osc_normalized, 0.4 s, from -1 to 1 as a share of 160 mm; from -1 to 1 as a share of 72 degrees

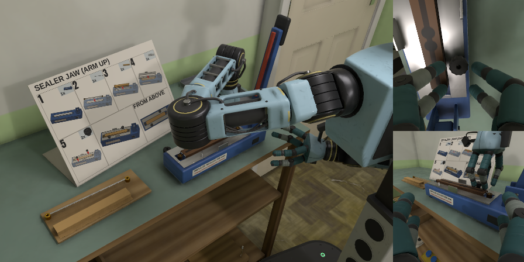R 206 196 92, 56 83 -2, 83 -56 1, 112, tips 19 -66 131, 19 66 131, -19 66 131, -19 -66 131. L 363 290 86, 0 0 -100, 98 17 0, 33, tips 18 24 131, 19 -25 131, -19 -24 131, -19 23 131. Base. Camera -430 750 757, 71 -33 -62, -39 -92 4

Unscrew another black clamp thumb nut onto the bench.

[0.000, 0.000, 0.000, 0.000, 0.000, 0.000, -1.00, 0.000, 0.000, 0.000, 0.000, 0.000, 0.000, 0.000, 0.000, 0.000, 0.000, 0.000, 0.000, -0.076, 0.016, -0.003, -0.001, 0.001, -0.507, 0.41, 0.000, 0.000, 0.000, 0.000, 0.000, 0.000, 0.000, 0.000, 0.000, 0.000, 0.000, 0.000, 0.000, 0.000, 0.000]
